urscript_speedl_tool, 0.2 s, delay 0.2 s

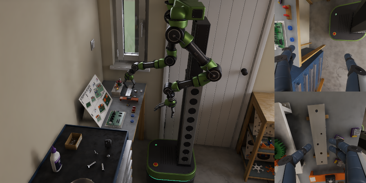R -71 1225 2098, 2 100 -1, 99 -2 -15, 45, tips 0 -32 145, 12 30 147, -12 30 147. L 218 1156 1578, -37 92 14, 91 39 -16, 126, tips 0 75 145, 12 -74 147, -12 -74 147. Base. Camera 2083, 0 52 85, 100 0 0

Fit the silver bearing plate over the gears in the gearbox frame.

speedl(in_tool([-0.006, -0.003, 0.036, 0.00, 0.00, 0.00]), a=5) # right
rq_move(144) # right
set_thumb([0.000, 0.000, 0.000]) # right
set_index([0.000, 0.000, 0.000]) # right
set_middle([0.000, 0.000, 0.000]) # right
speedl(in_tool([0.000, 0.000, 0.000, 0.00, 0.00, 0.00]), a=5) # left
rq_move(0) # left
set_thumb([0.000, 0.000, 0.000]) # left
set_index([0.000, 0.000, 0.000]) # left
set_middle([0.000, 0.000, 0.000]) # left
set_base([0.000, 0.000, 0.00])
